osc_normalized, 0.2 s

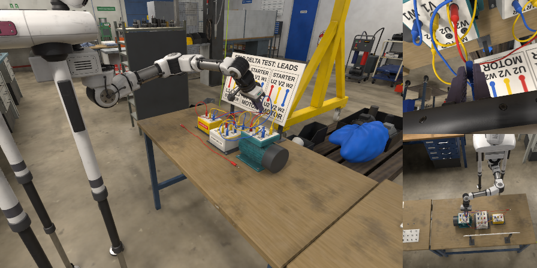R 814 -347 256, 56 -7 -82, 12 99 -1, 12. Base. Camera 96 -963 610, 49 74 -47, 83 -55 -1

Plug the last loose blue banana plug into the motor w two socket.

[0.002, 0.000, -0.009, 0.000, 0.000, 0.000, 1.00, 0.000, 0.000, 0.000]
